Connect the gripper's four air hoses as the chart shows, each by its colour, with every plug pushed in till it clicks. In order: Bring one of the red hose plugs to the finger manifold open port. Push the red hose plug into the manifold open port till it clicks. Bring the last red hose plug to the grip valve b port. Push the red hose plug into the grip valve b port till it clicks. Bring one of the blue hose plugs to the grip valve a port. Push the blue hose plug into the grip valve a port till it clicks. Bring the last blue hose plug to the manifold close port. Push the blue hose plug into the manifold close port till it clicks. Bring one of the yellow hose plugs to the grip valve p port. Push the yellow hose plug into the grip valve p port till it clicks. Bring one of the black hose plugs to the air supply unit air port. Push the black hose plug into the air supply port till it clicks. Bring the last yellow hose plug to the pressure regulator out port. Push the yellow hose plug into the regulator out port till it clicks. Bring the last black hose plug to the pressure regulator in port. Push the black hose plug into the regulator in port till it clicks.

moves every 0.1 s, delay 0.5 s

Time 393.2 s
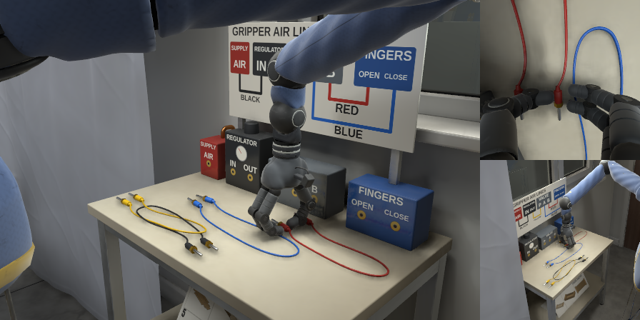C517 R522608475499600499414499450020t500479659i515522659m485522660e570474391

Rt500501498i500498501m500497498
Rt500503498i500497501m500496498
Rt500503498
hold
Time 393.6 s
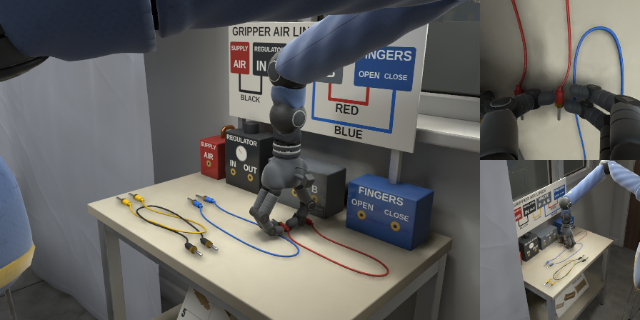C517 R522608475500600499414499450016t500482659i515523658m485517660e570474391

Rm500497499
hold
hold
hold
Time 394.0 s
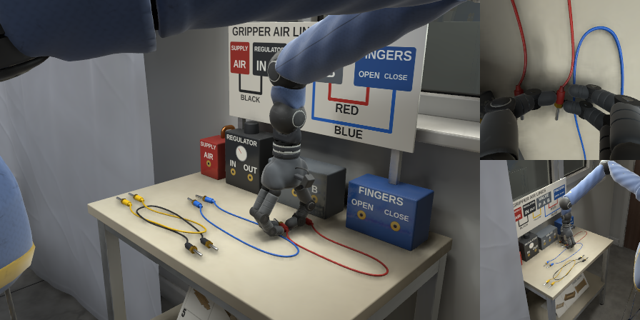C517 R522608475500600499414499450014t500483657i515522658m485516659e570474391

hold
hold
R500500500t500499500i500499501m500498499
R500499500t500493501i500504501m500506500
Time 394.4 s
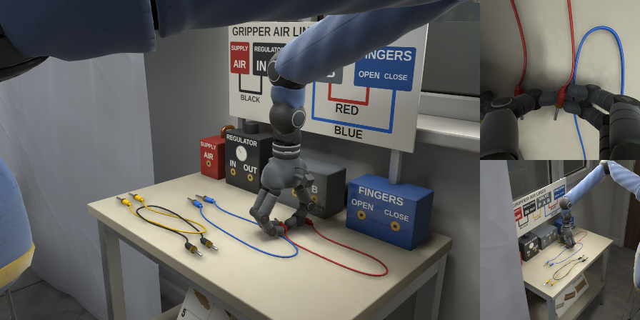C517 R522608475500600499413499450012t500484657i515522658m485516659e570474391

R500497500t500485503i500509502m500514501
R499493499t500484502i500510502m500516501
R498487499t500488501i500510502
R498481499
R499477500i500502500
R499478500e500489495
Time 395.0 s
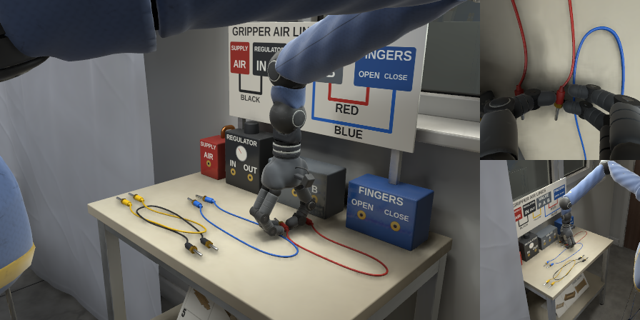C517 R522608475500600500413499450018t500480658i515523658m485518659e570474391

R499486500i500499500
hold
hold
hold
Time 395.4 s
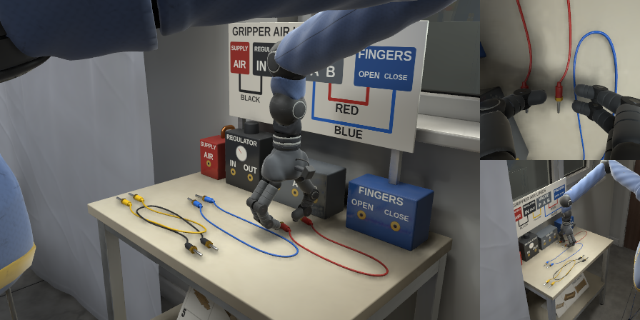C517 R522602475500600500413500450044t500466659i515533660m485532660e570472389

R499498499
hold
hold
hold
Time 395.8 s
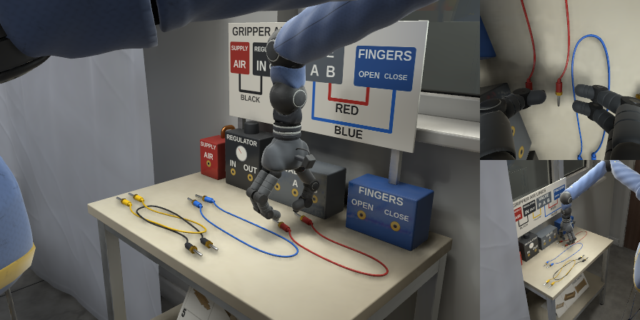C517 R522598475500600500414500450045t500466659i515533660m485532660e570469388

R499505500t500507500i500495500m500495500
R499511500
R499515500i500495500m500495500
R499516499t500503500i500495500m500495500
R499514499t500502500i500495500m500495500
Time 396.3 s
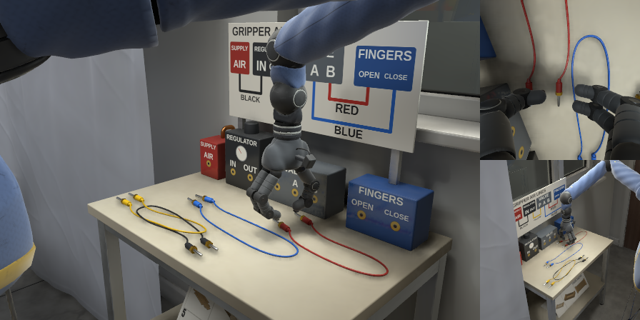C517 R522598475500600500413500450044t500466659i515533660m485532660e570468388

R499511499i500495500m500495500
R498508500t500503500i500495500m500495500
R499505500t500503500i500495500m500495500
R499502500t500504499i500495500m500495500
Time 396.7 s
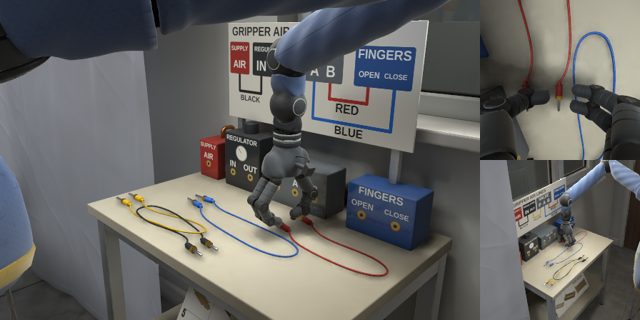C517 R522603475500600500413500450033t500472659i515528660m485527660e570471390

Rt500504500i500501501m500495500
Rt500504500m500495500
Rt500504500m500495500
Rt500504500i500501501m500495500
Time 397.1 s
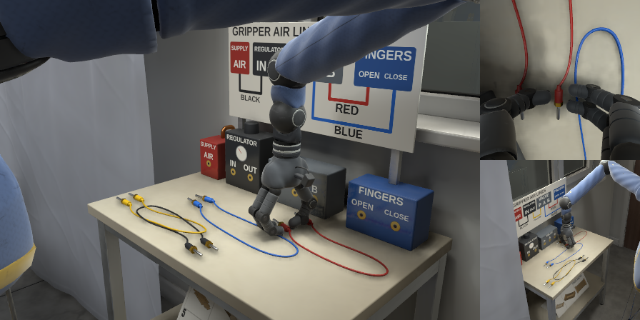C517 R522608475500600500414500450026t500474659i515523660m485522660e570474391

Rt500499499i500501501m500499500
Rt500501499i500499501m500498499
Rt500503498i500497500m500497498
Rt500505498i500496500m500496498
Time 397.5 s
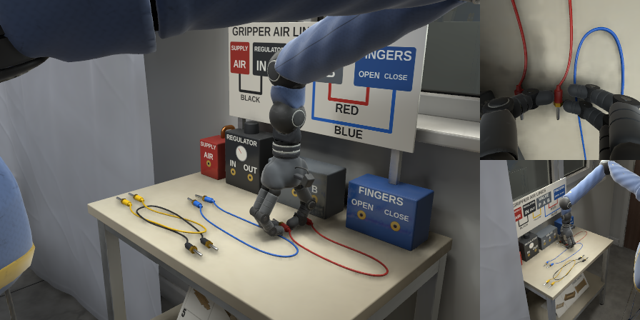C517 R522608475500600499414499450017t500479659i515522659m485516660e570474391

hold
hold
Rm500496498
hold
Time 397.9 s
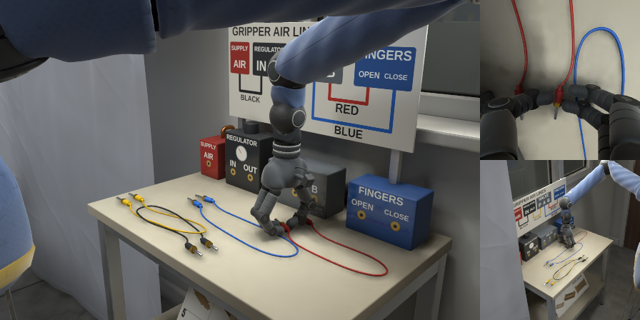C517 R522608475500600499414499450015t500480658i515522659m485514660e570474391

hold
R500495499t500504498i500496500m500495498
R500489499t500507497i500494499m500493497e500495497
R500482499t500507496m500492496e500490495
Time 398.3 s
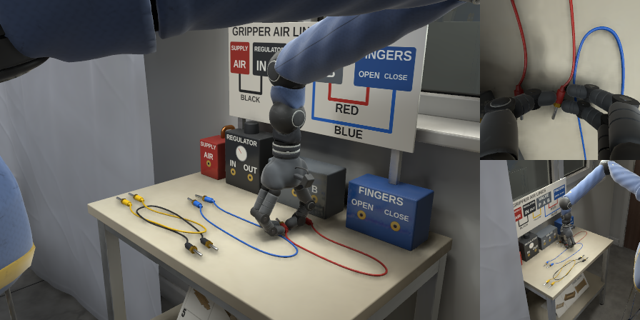C517 R522608475500600499414499450011t500483658i515520658m485513660e570474391

R500477499t500507496i500496498
R501477497m500491496
R503480496t500507497i500496499
R503488496
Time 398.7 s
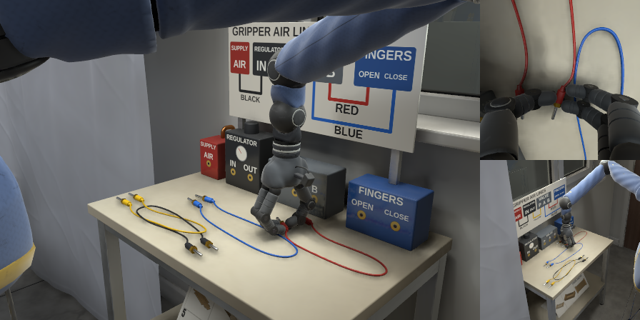C517 R522607475500600500413500450010t500483657i515518658m485513660e570474391

hold
hold
hold
R506490490499508500500
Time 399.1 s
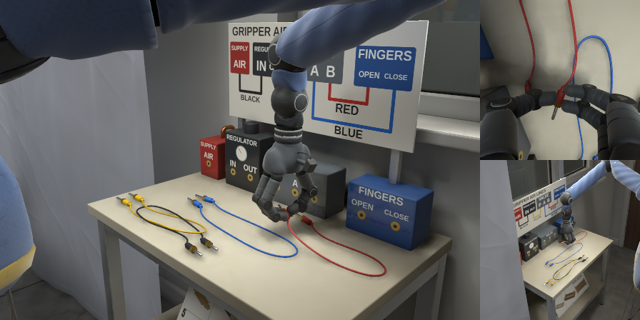C517 R523599474500600500413500450008t500484657i515516658m485513660e570470388

R514483479499518500500
R520484472499530499500e508500465
R520491470498539499500e507503467
R521497472497544500500e507509468
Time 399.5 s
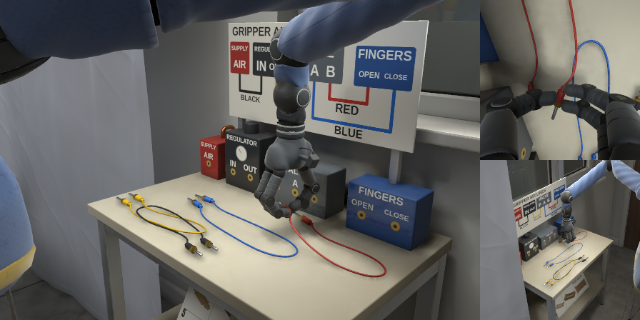C517 R524597474500600500414500450008t500484657i515516659m485513660e571469386

R520503473497545500500e507512468
R522510476498540500500e505512472
R523515481498534500500
R520513493499521500500
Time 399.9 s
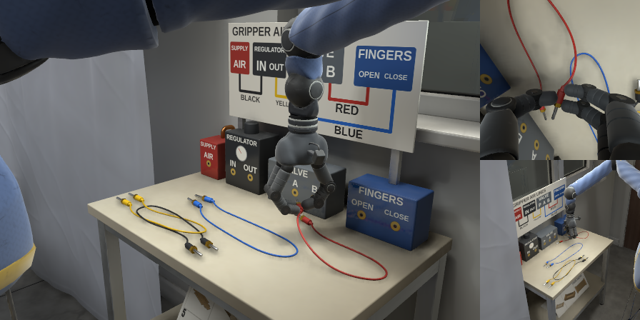C517 R531592465500600499402500481008t500484657i515516659m485513660e573468376

R515509503499509500500
R507503505
R501500501
hold
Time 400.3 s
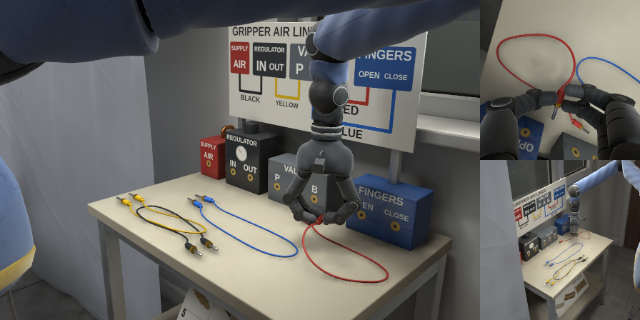C517 R540595454498600496409500542007t500484657i515516659m485513660e576472363

R499498499
hold
hold
hold
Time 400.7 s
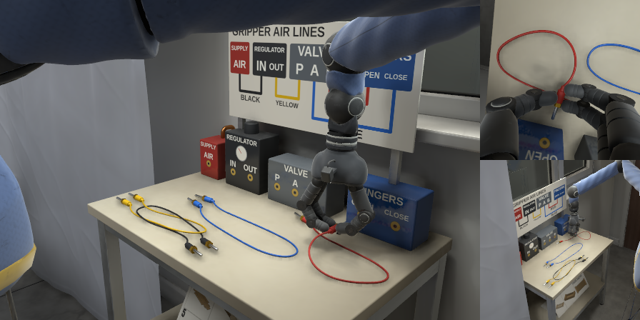C517 R546599454497600495416500554007t500484657i515516659m485513660e576475361

hold
hold
hold
hold
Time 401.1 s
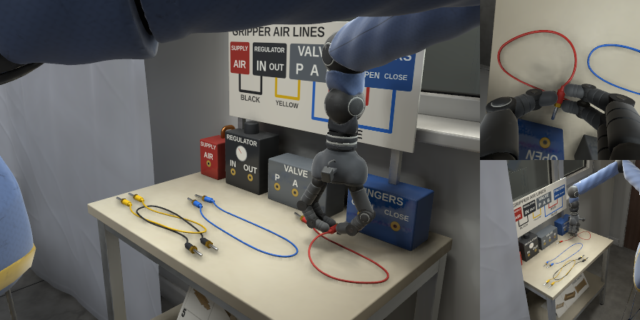C517 R546599454497600495416500554007t500484657i515516659m485513660e576475361

hold
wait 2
R513498513
R526498525500499501500t500510495i500494497m500489495
R524498523m500488495e497497520
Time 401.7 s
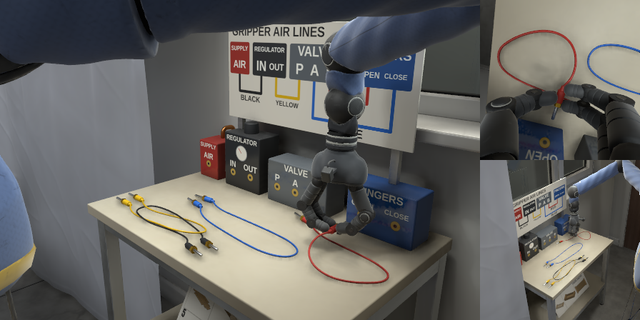C517 R546599454498600495415500553007t500485657i515516659m485513660e576475361

R514498514t500511494i500493497m500488494
R507498507502500498500
R505499505503500498500
R505498505503500497500
R505498506504500497500
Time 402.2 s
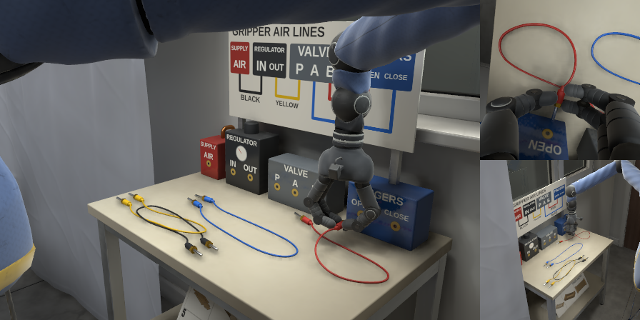C517 R552599459497600495415500553007t500485657i515516659m485513660e576475365

R505498507504500497500
R506497506504500498500
hold
R502497503501500499500
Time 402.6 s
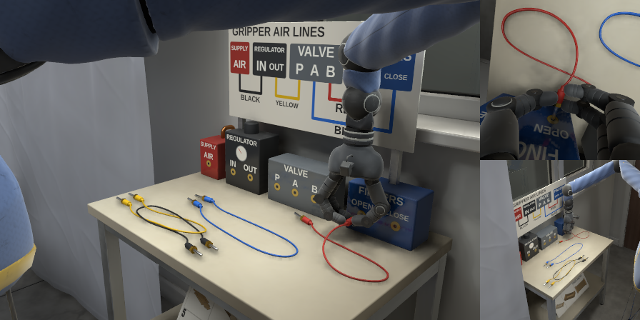C517 R557599464497600497415500553007t500485657i515515659m485513661e575474367

R500497502
hold
Rt500511494m500487494
R500497501t500507496i500495498m500492495
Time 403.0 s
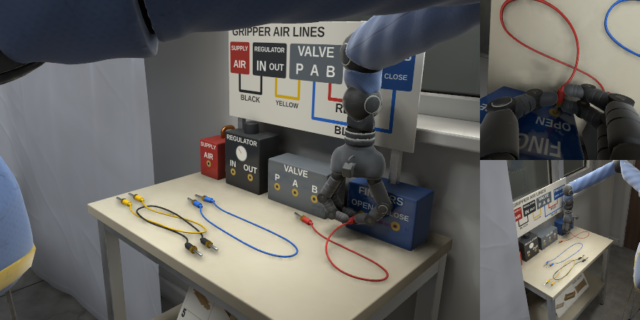C517 R559599466501600502415500553007t500485658i515515659m485513661e576474365

R499498500t500500499i500501500m500500498
R496498498500505500500t500495500i500504501m500506498
R493499495500510500500t500494501m500507499
R491501493500511500500t500495501i500504502m500507500
R491500493500510500500i500502501m500503500
R494499495500507500500t500499500
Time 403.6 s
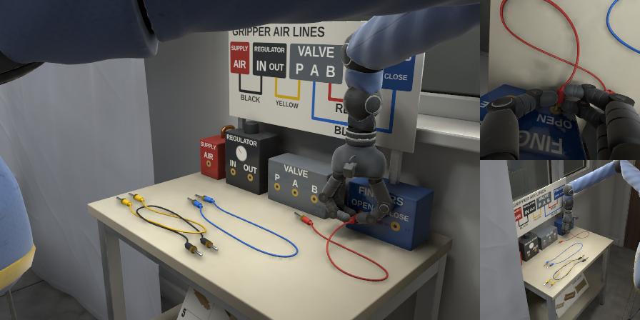C517 R559599467501600502415500553007t500485658i515515659m485513661e576475365

R497499498t500501500m500499500
Rt500501500
hold
Rt500504500i500496500m500496500
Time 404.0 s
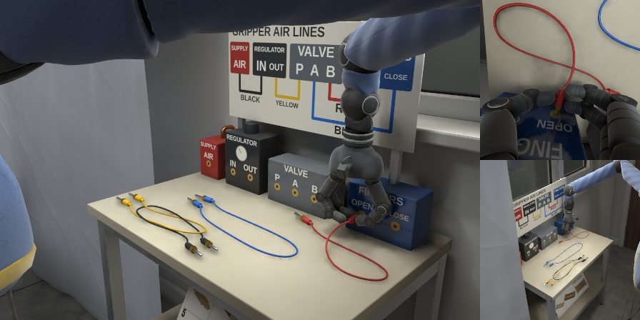C517 R558599466502600502420500560016t500480658i515518659m485518660e576475364

Rt500505500i500495500m500495500
Ri500495500m500495500
Rt500499500i500494500m500495500
Ri500494499m500495500
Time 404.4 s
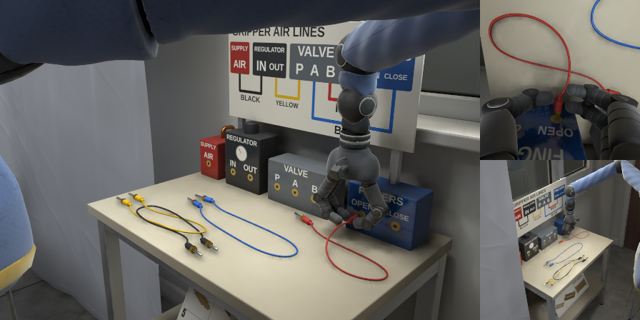C517 R556600464502600502425500567018t500479659i515520660m485520660e576476363

Ri500494499m500500499
Ri500494499m500501500
Ri500494499
Ri500494499m500501500
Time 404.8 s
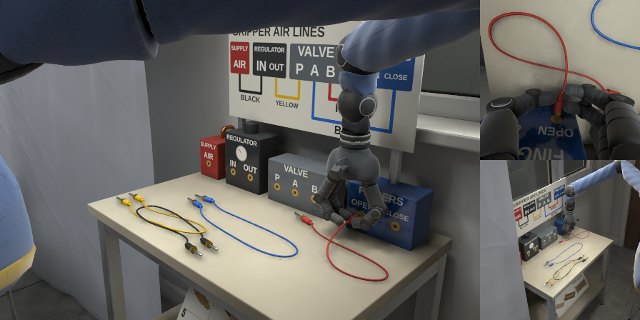C517 R556600464502600502425500567011t500483659i515516661m485515660e576476363

Ri500493499
Ri500493499
Rt500502500i500498499m500499500
Rt500506498i500496497m500496499
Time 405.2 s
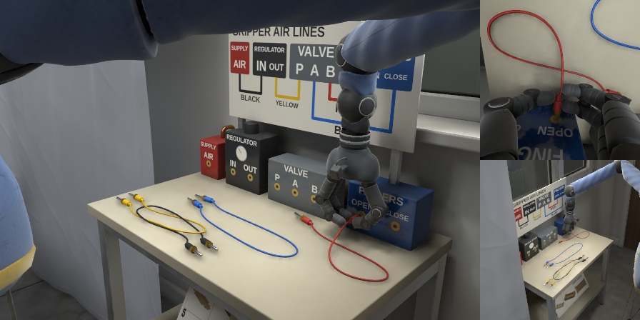C517 R556600464502600502425500567010t500481659i515512661m485514660e576476363

Rt500509496i500493495m500493497
Rt500511494i500490494m500492496
Rt500509496i500492495m500493497
Rt500505498i500495497m500496499
Rt500506497i500494497m500495498
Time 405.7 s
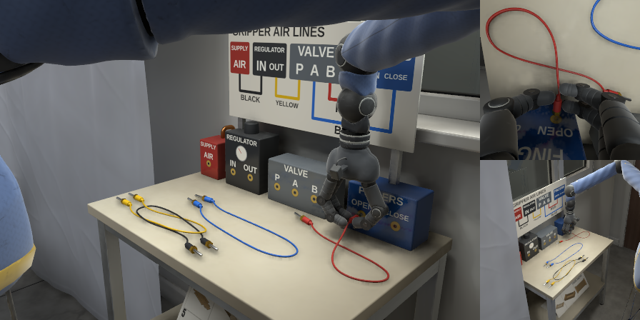C517 R556600464502600502425500567008t500481659i515508662m485515660e576476363

Rt500508496i500493496m500494497
Rt500509496m500493497
R500498501t500510495i500491495m500492496
R502498503
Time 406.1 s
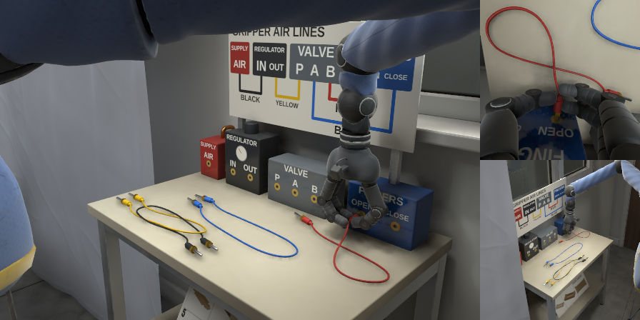C517 R556600464502600502425500567004t500484658i515506661m485513660e576476363

R504498505
R506498507
R508498508e499498507
R509498510m500491496e499497507
R507498508
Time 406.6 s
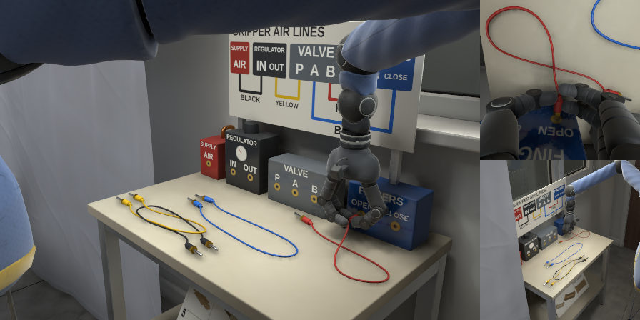C517 R556600464502600502425500567003t500484658i515506661m485513660e576476363

R505498506
hold
R503498504
R501498502
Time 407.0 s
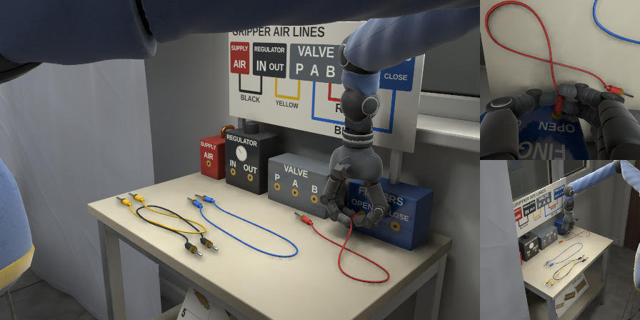C517 R558600466502600502425500567003t500484658i515506661m485513660e576476365

R500498501
R499498500
R498498500
R499498500
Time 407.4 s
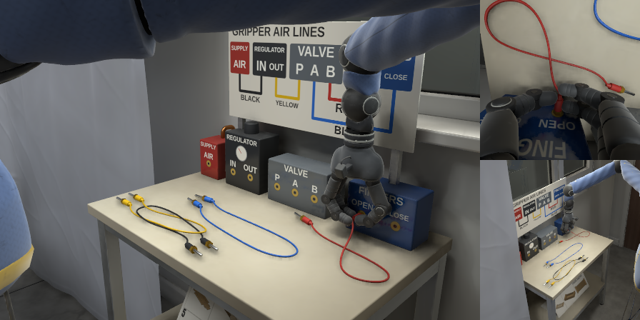C517 R559600467502600502425500567003t500484658i515506661m485513660e576475366

hold
hold
Rt500508496i500494496m500493497
Rt500502498i500502498m500499499
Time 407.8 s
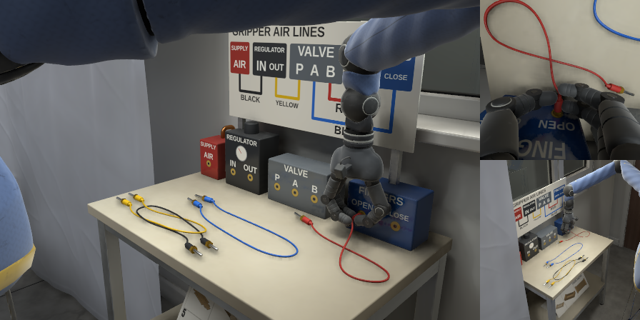C517 R559600466502600502425500567003t500484658i515506661m485513660e576475365

Rt500495500i500512499m500506500
Rt500493501i500514499m500508500
Rt500493501i500514499m500508500
R499498500i500507500
Rt500499500m500502500
hold
R496496497
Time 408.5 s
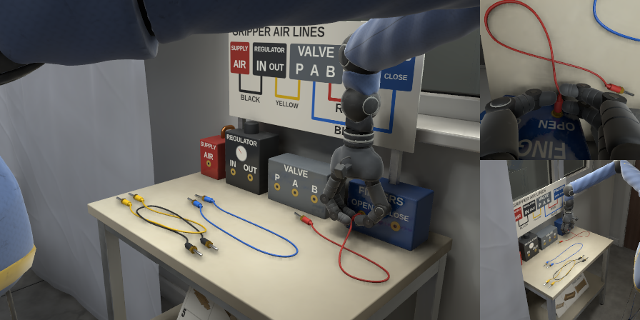C517 R559600466502600502425500567007t500483658i515510660m485514660e576475365

R490492492
R483483490500496500500
R476471491500490500500
R472470500499479500500e498485504
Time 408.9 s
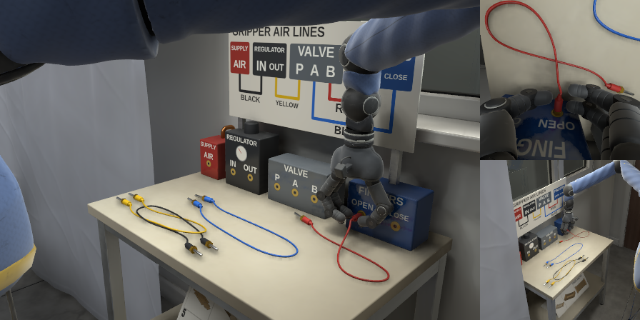C517 R559600467502600502425500567023t500476659i515522660m485522660e576475365

R469479513498466500500e496483521
R471496522498461501500e495491532
R478514521498465500500e495500534
R486522515499475500500
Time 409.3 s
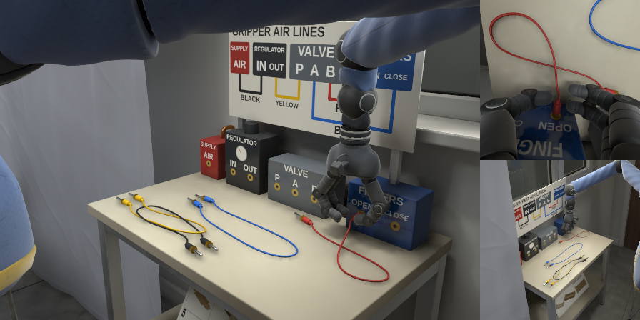C517 R555596464502600502424500565023t500477659i515522660m485522660e576475362

R492520508500487500500
R496512502
R498504500
R499499500500500500500
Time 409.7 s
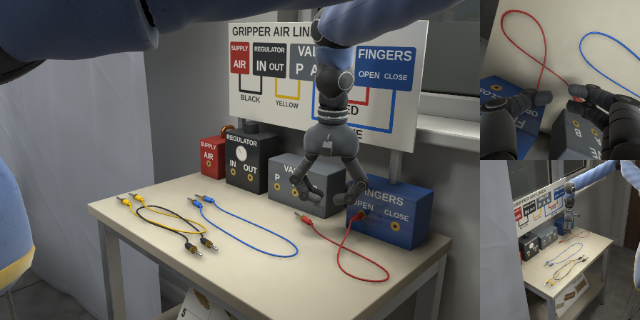C517 R543589468501600502404500527023t500477659i515522660m485522660e574469369

hold
hold
hold
hold
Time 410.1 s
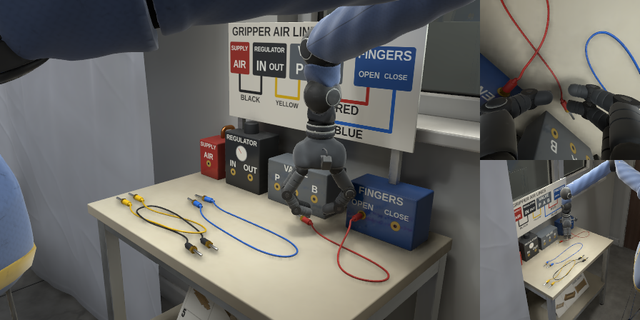C517 R540597472500600500400500503023t500477659i515522660m485522660e573471378

hold
R495489488
R493482476500501500500
R503488471501502500500e505500468
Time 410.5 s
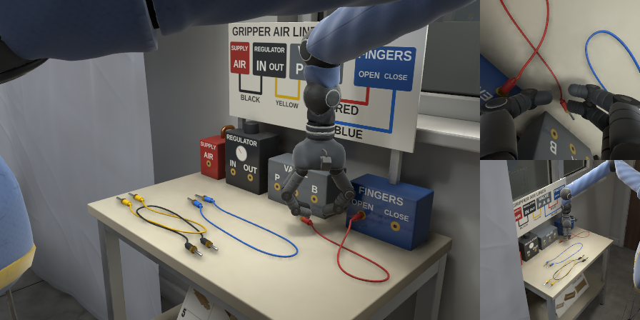C517 R540598473500600500400500503023t500477659i515522660m485522660e573471378

R515501474500503500500
R518510487
R514512499
R507507504
hold
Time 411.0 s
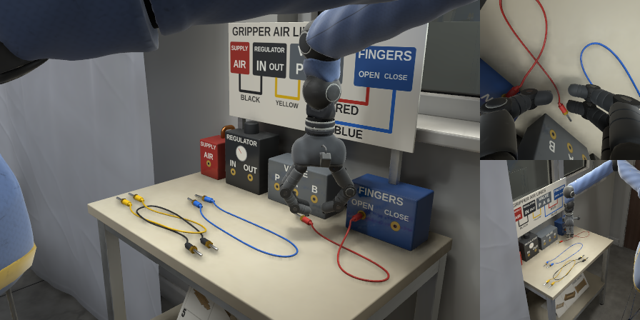C517 R538593466500600501400500504023t500477659i515522660m485522660e574470372

R498498499
hold
hold
R499499500
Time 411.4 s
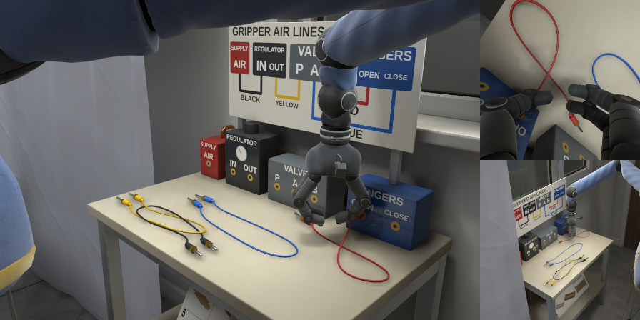C517 R545598462500600500400500506023t500477659i515522660m485522660e575472365

hold
hold
hold
hold
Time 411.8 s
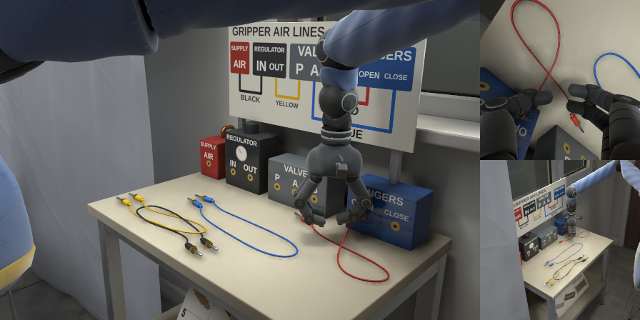C517 R546598462500600500400500506023t500477659i515522660m485522660e575473366

R499502500t500501500i500498501m500499500
R499507500
R499512500i500499500
R499515500m500499500
R499516499
R499515499e500506504
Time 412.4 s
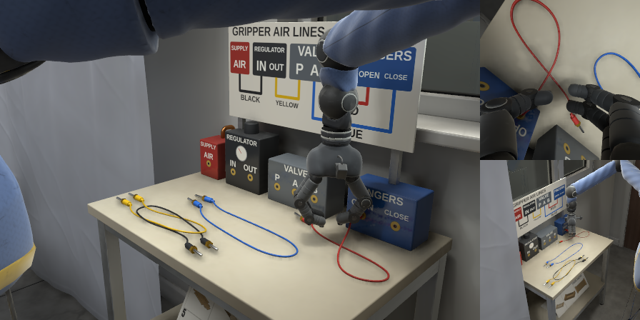C517 R546598462500600500400500506023t500477659i515522660m485522660e575473366

R499511500
R499507500
R499504499
hold
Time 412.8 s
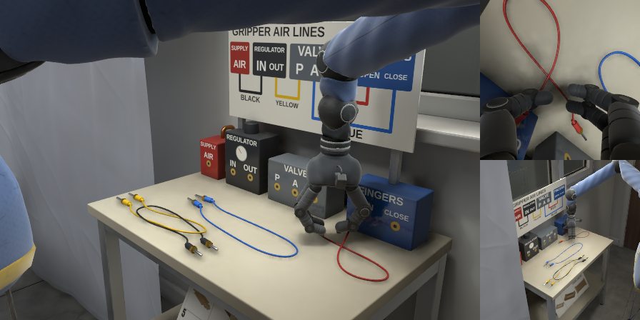C517 R546604462500600500400500506021t500478659i515521660m485521660e576475367

hold
Rt500505500i500495500m500496501
hold
Ri500495500
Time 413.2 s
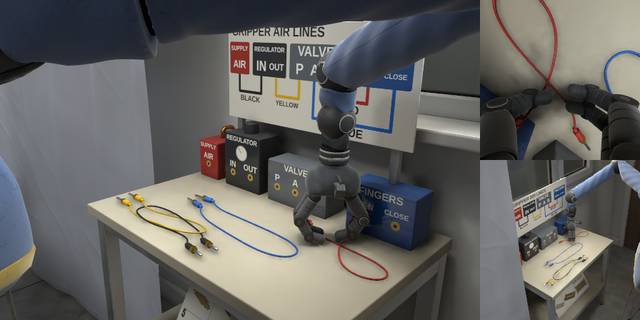C517 R545608462500600500400500506020t500478659i515521660m485520659e575476369

Rt500503500i500495500m500502501
Rt500503500i500495500
Rt500503500i500495500
Rt500504500i500495500
Rt500504500i500495500
